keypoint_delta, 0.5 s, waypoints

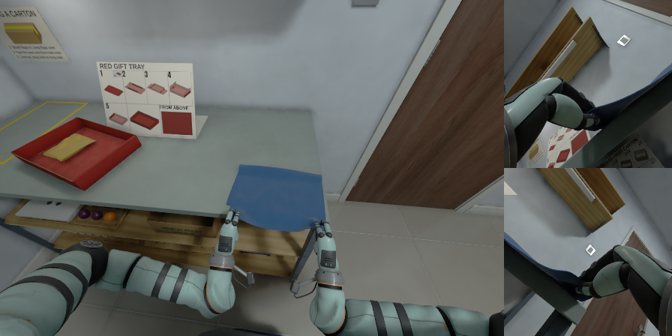R 174 508 251, 12 37 92, 5 -93 37, 0, tips 12 29 106, 18 39 105, 3 42 107. L -60 508 287, 12 37 92, -5 93 -37, 0, tips 13 -30 105, 18 -42 105, 4 -42 106. Base. Head 8 36. Camera 1312, -2 73 68, 100 3 0

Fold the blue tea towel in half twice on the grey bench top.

R500488506500505497500506498t502519493i499491496m501493496 L500488506500505497500506498t501484494i499510496m500506497 B500500500
